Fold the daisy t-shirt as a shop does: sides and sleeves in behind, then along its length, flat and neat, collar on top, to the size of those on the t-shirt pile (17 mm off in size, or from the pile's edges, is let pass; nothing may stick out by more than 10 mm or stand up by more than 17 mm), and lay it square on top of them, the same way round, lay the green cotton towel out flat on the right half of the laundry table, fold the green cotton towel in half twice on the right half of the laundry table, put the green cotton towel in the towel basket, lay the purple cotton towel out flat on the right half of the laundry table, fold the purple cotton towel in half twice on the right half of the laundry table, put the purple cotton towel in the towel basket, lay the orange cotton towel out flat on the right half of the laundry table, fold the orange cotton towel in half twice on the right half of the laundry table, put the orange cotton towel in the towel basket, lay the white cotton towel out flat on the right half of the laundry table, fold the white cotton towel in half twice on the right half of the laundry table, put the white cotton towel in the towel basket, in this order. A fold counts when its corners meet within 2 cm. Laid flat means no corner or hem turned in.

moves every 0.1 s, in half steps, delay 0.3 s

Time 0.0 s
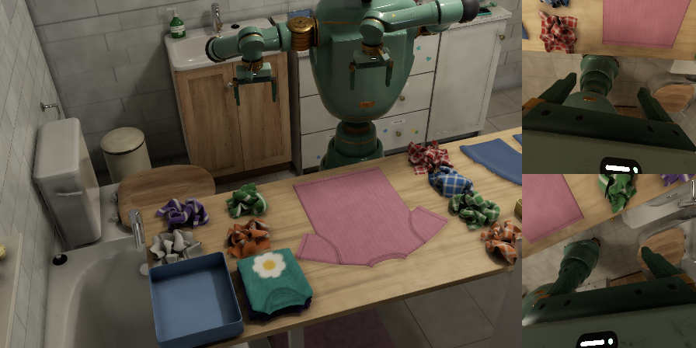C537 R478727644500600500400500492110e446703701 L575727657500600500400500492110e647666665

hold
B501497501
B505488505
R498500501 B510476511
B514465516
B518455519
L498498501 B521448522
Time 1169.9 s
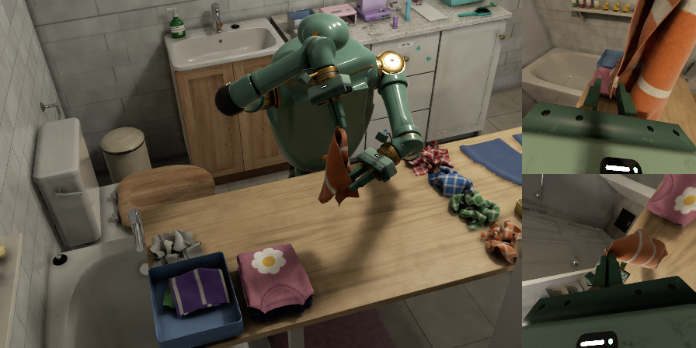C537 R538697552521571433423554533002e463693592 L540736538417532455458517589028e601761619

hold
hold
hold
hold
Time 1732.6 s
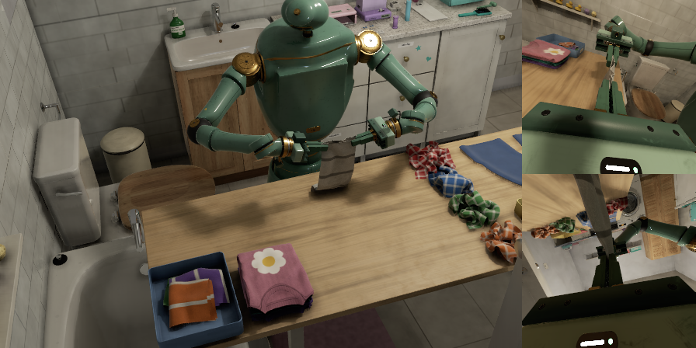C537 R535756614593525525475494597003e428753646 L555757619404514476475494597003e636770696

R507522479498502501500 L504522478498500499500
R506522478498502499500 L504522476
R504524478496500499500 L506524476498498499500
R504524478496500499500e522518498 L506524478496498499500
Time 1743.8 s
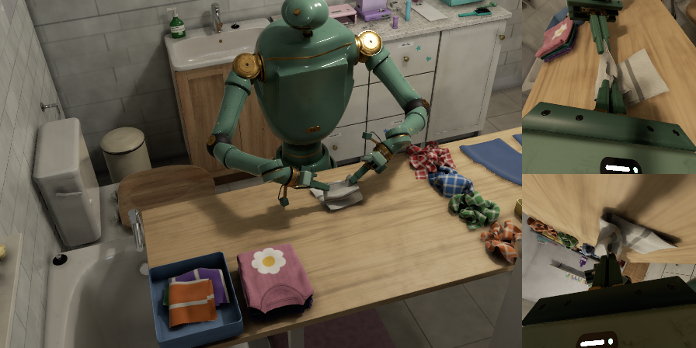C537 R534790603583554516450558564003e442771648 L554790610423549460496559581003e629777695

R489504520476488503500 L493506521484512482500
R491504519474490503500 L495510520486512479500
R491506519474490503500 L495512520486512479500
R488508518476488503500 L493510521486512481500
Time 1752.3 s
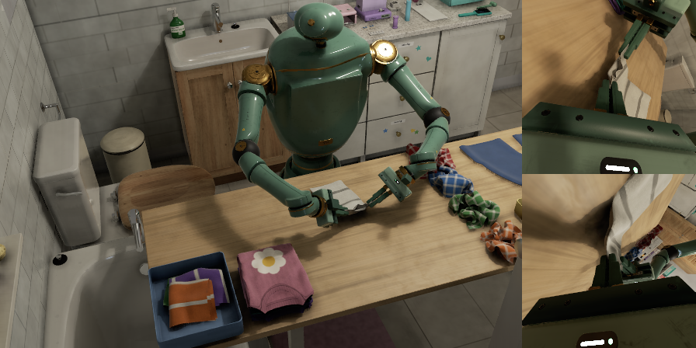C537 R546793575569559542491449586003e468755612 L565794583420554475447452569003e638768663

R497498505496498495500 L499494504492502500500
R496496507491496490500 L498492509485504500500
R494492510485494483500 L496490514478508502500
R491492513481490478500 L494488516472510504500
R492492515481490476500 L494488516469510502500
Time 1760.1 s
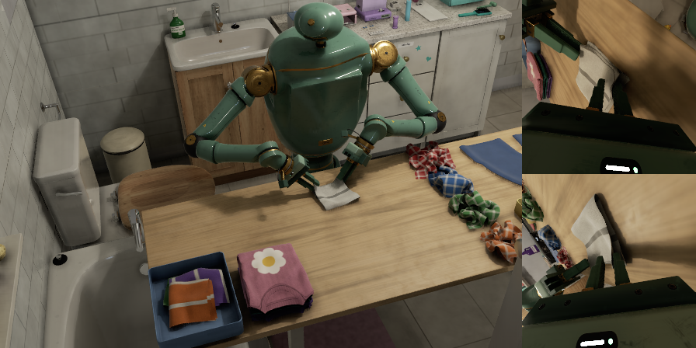C537 R525800617571570502430571498017e422769649 L549801626442572462556570545017e642781681

R481490493 L517490510
R482488495 L515486508
R484486496 L512484507
R489484497 L510484506
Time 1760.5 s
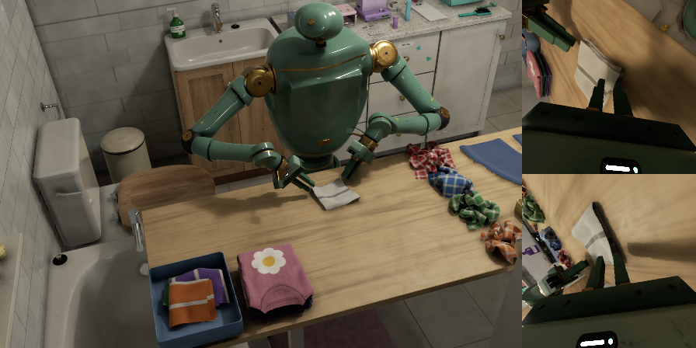C537 R521799615571570502430571498017e419765650 L553800628442572462556570546017e646779683

R491482498 L509482504
R494478500 L507480502
R494480500 L504482501
R496486499 L502486501
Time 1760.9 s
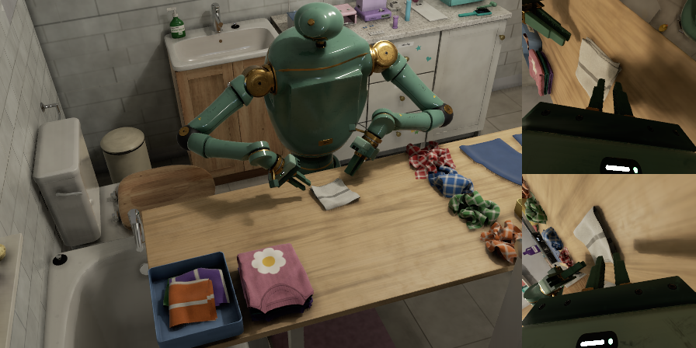C537 R517796614571570501430571498017e416762650 L556797629442572462556570545017e649777684

R498492499 L502490501
hold
hold
L500500500
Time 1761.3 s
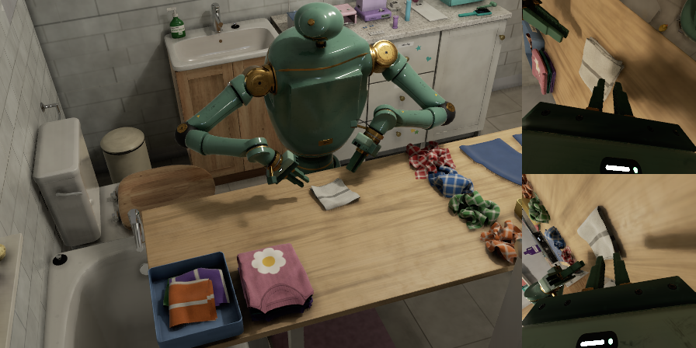C537 R516792614571570502430571498017e415759650 L557793630442572462556570546017e650774683

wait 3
R502498499 L499500498
R501498498 L501500496 B499500500
R500500494 L501498496 B497500500
R502500493 L502498493 B495500500
R504498491 L502498491 B494500500
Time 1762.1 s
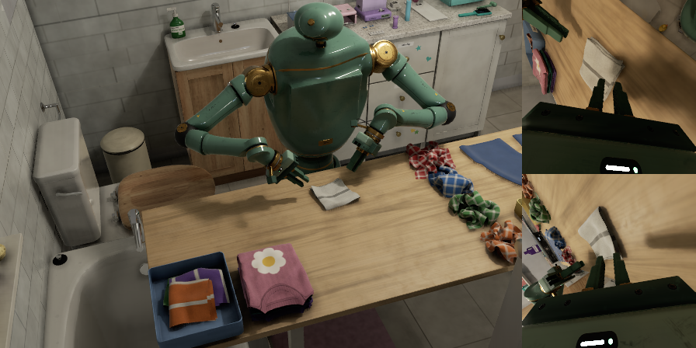C537 R516792614571570502430571498017e415759650 L557793629442572462556569546017e650774683

R503498489 L503498489 B494500500
R504500484 L504500484 B493500500
R505500482 L505500482 B491500500
R505498482 L505498482 B490500500
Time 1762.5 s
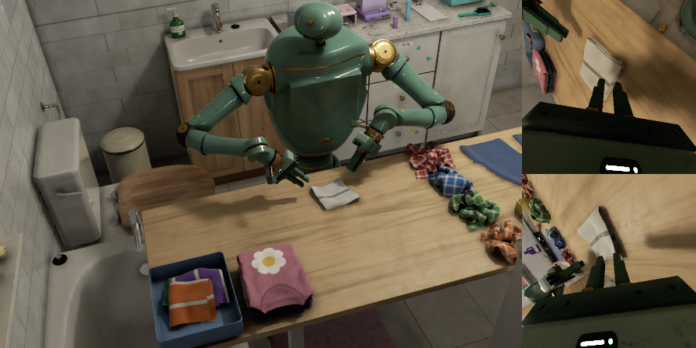C537 R516792614571570502430571498017e416760651 L557793629442572462556570546017e650774684

R505498480 L507498481 B489500500
R506498478 L506500478 B488500500
R506498478 L508498475e493502491 B487500500
R508500475 L507498473 B486500500
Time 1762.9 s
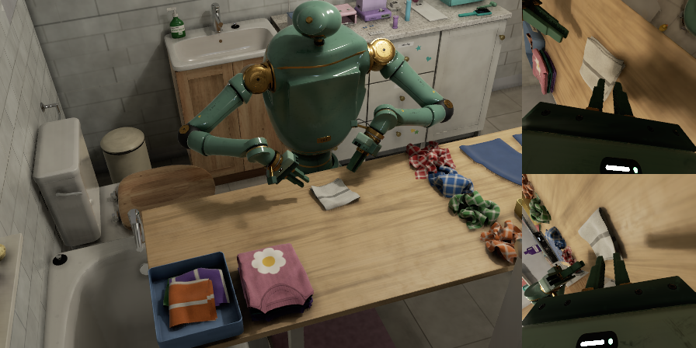C537 R516792613571570502430571498017e417761652 L557793629442572462556570546017e649773686

R507500473 L508498475 B486500500
R506500471 L509498473 B485500500
R508498471 L508500471 B484500500
R508498471 L508500471 B484500500
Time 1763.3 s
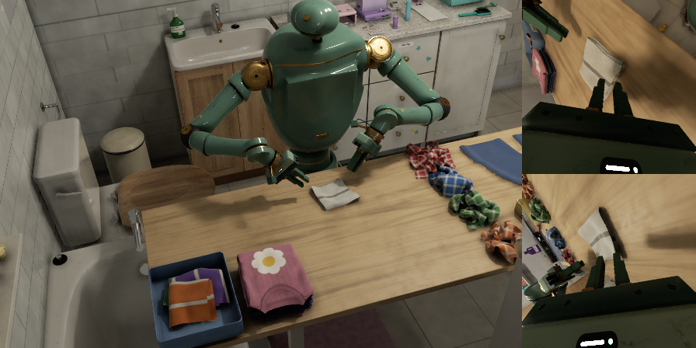C537 R516792613571570502430571498017e419764654 L557793629442572462556569546017e646773690

R508498469 L508498469 B484500500
R509498466e524512483 L509498466 B483500500
R510498468 L508500469 B483501500
R508500469 L508500469 B483501500
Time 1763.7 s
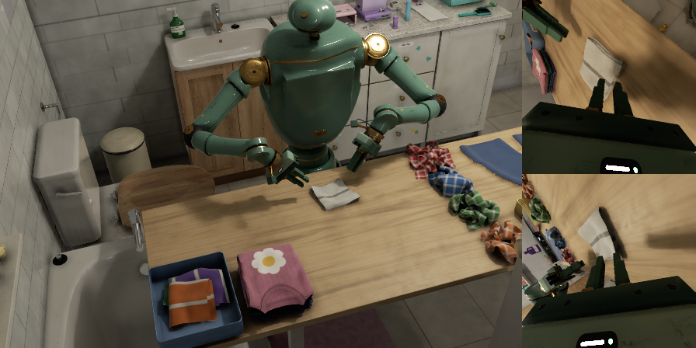C537 R516792613571570502430571498017e421765657 L557793629442572462556569546017e644772694

R509500466 L511498466 B482500500
R507498467 L510498468 B483500500
R508498469 L508498469 B483500500
R510500468 L510498468 B483500500
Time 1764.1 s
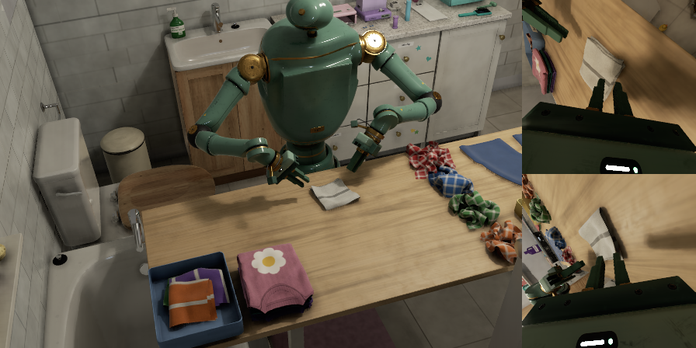C537 R516792613571570502430571498017e425767660 L557793629442572462556569546017e641771698

R508498469 L508498469 B483500500
R508498471 L508498471 B484500499
R508498471 L508500471 B484500500
R508500471 L509498473 B485500500
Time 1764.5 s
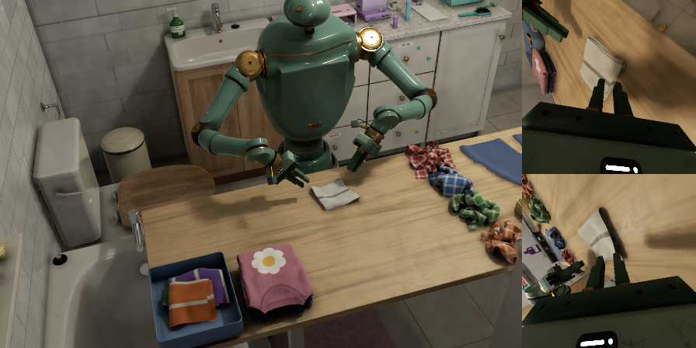C537 R516792613571570502430571498017e429768664 L557793629442572462556570545017e636770703

R507500473 L507498473 B486500500
R506498476 L508498475 B487500500
R506498476 L508500475 B487500500
R506500478 L506500478 B488500500
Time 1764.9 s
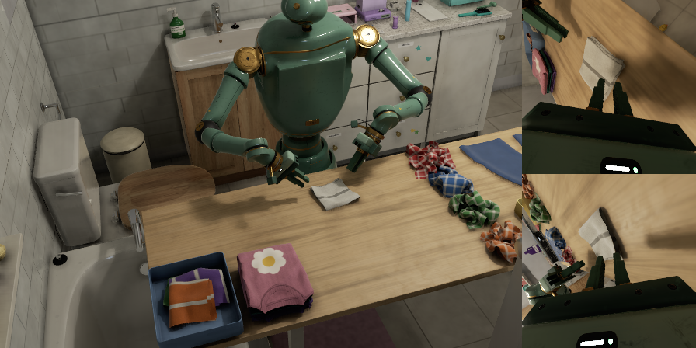C537 R516792613571570502430571498017e431767666 L557793629442572462556570546017e633769705

R505498480 L505498480 B489500500
R505500482 L505500482 B490500500
R506500484 L504500484 B491500500
R504498486 L504498486 B492500500
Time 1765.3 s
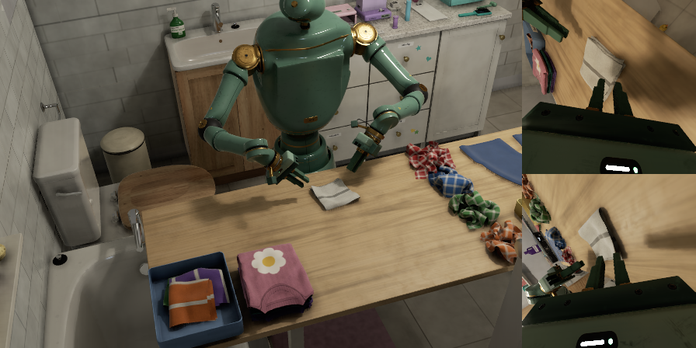C537 R516792613571570502430571498017e434767668 L557793629442572462556570546017e630768708

R503498489 L503498489 B493500500
R503498489 L504500491 B494500500
R502498491 L502498493 B496500500
R501498496 L502498493 B497500500
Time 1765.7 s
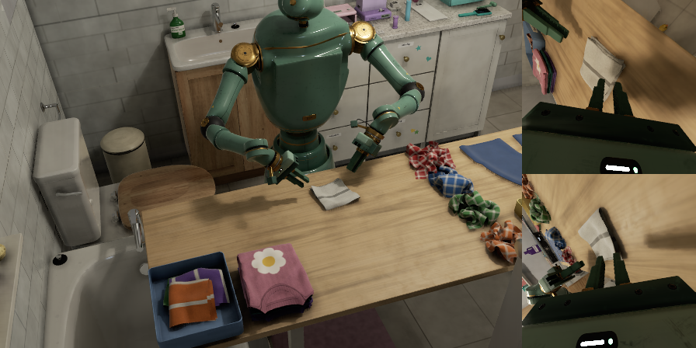C537 R516792613571570502430571498017e436766670 L557793629442572462556570545017e627767710

hold
R500498500
hold
hold
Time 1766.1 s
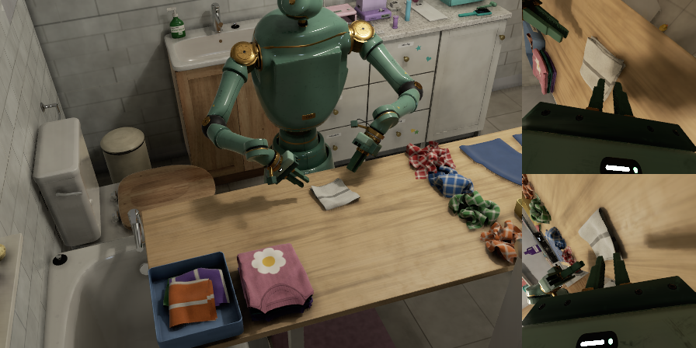C537 R516792613571570502430571498017e437766671 L557793629442572462556569546017e626767711

hold
R499494504495496504540 L498498501500500500494
R498492509488492510540
R498490515481486514540 L498498499499500498497
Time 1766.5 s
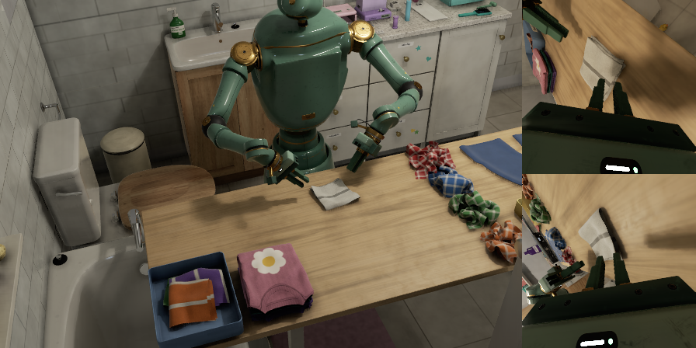C537 R516792613571570502430571498017e437766671 L557793629442572462556570546017e626767711

R495490520476484517520 L495498497
R495490520474482518500 L495498495499500498497
R497490518474482518500 L495498495499500498500
R499490517474482520500 L496500495499500498500
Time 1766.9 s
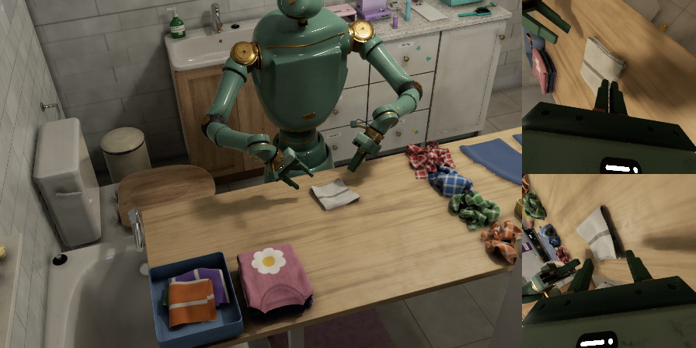C537 R516791615567574500426566489058e436765671 L557793628442572462556569546005e625767711

R501490518474482520500 L495500495499500498500
R501490518474482520500 L495498495499500498500
R501492518476482517500 L495496495499500498500
R501494518476482517500 L496498495499500498500
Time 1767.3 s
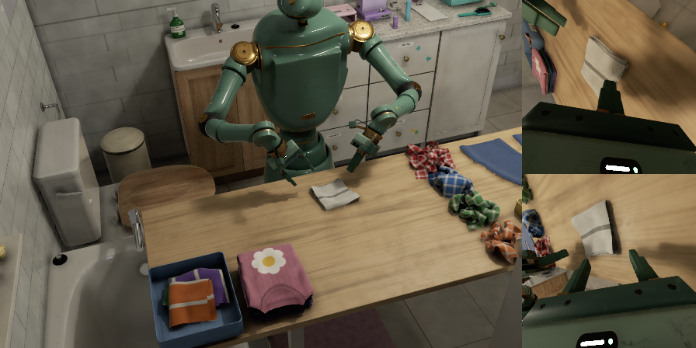C537 R515789618556582492421551467070e434763671 L556793627443573462557569545000e624766709

R501496518474482520500 L496498495
R499496519474482520500 L498498494499500498500
R502494520476482517500 L498498494
R501494518474482518500 L496498493499500498500
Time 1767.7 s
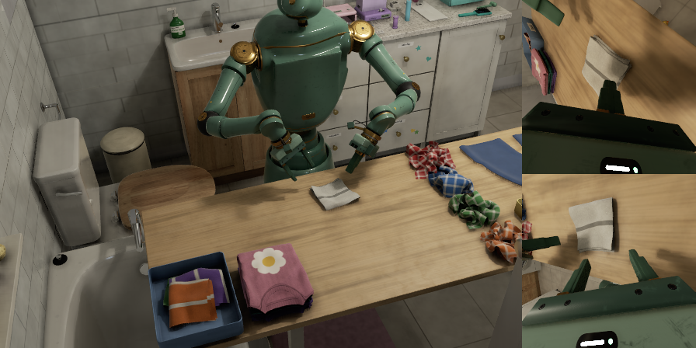C537 R515787622546587483421532448070e433761670 L555793626444573462558568545000e623766708

R501498518474482518500 L495500495501500498500
R502498520474482520500 L495500495
R500500521476482519500 L495498495499500498500
R502500522474482518500 L495498495499500496500
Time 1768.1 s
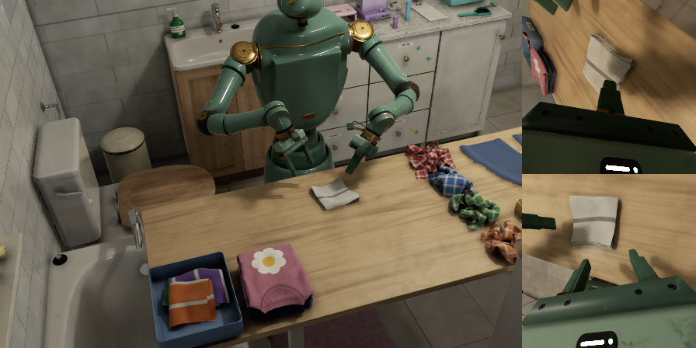C537 R516786626537589472426510434070e433760670 L554793624445574461559567545000e621765707

R505504524474484518500 L495500495
R508504527474484520500 L495500495499500498500
R508502529474482520500 L496502495
R510502528474482518500 L494504493499500498500
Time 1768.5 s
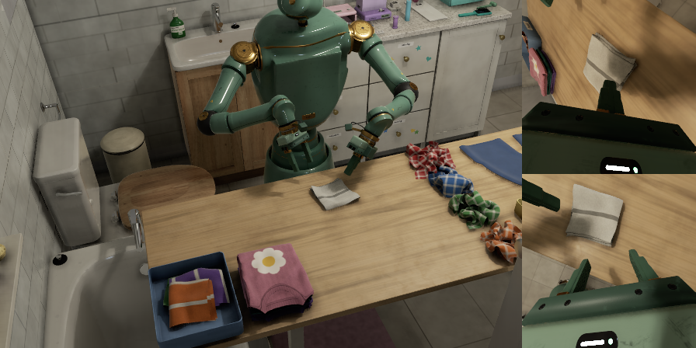C537 R516786630529587459436486425070e433760670 L553793623446575462560566545000e620764705

R509506526476482517500 L494504493
R511508526476482519500 L494502493499500498500
R516506527474482520500 L496502493499500498500
R516504527474482518500 L495502491499500498500
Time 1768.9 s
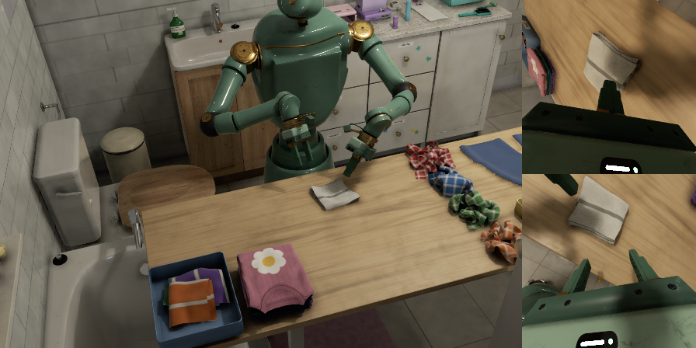C537 R518787636523581446449463422070e435762670 L552794622447576462561565545000e618764704

R513506525474482518500 L495504491499500498500
R510506522474482520500 L494504493499500496500
R511504518474484520500 L495504495
R510504514474484518500 L496504495
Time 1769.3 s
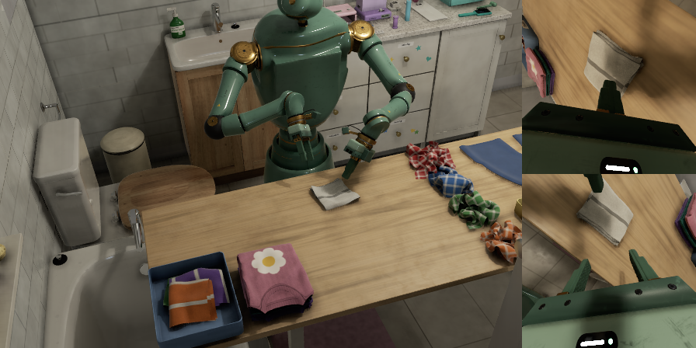C537 R521788641521573435466443425070e439765670 L551794620448576462562565545000e616764702

R510508514474482518500 L496504495499500498500
R516520514476482517500 L493504491
R525530516476482517500 L493508490499500496500
R527538515474484518500 L492510488
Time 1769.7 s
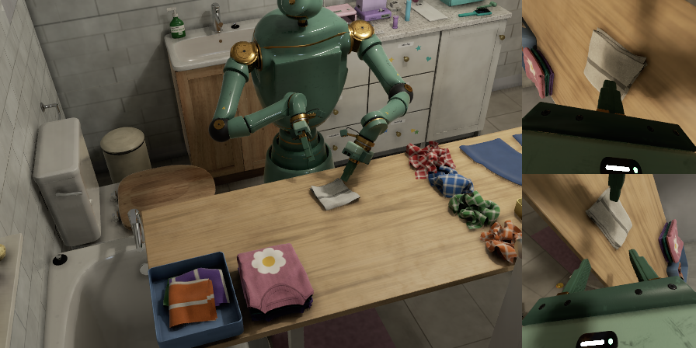C537 R523790645520562424485426435070e443769670 L550796618449577461563564545000e614763701

R525542514476484517500 L493510490501500496500
R519546509483486513500 L494508493
R513546501490492507500 L499506498
R507538496
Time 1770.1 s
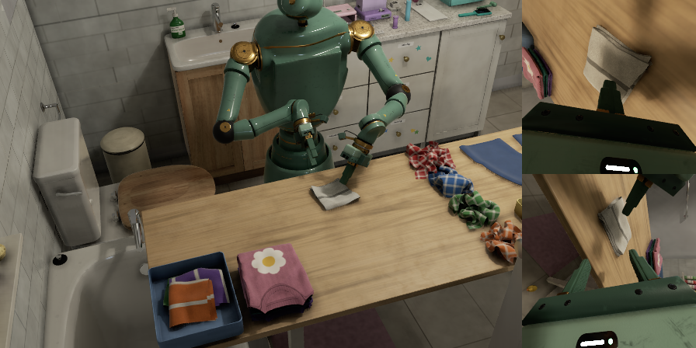C537 R528796648523550416503414449070e447771671 L548798616451578461564562544000e611763700

R505526495e505496496
R501512498
hold
hold
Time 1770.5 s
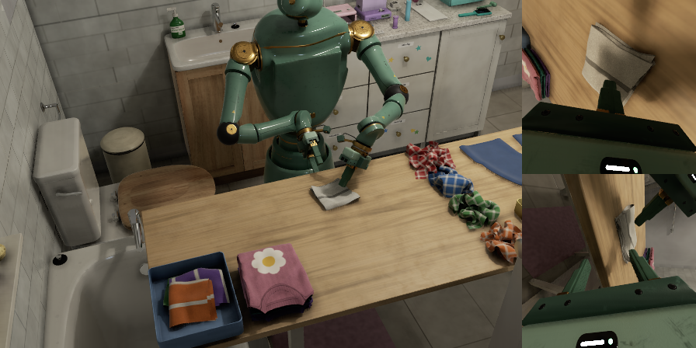C537 R531805648525543413512410458070e450773671 L548799615452579462565561545000e609763699

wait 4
L499498502
hold
hold
hold
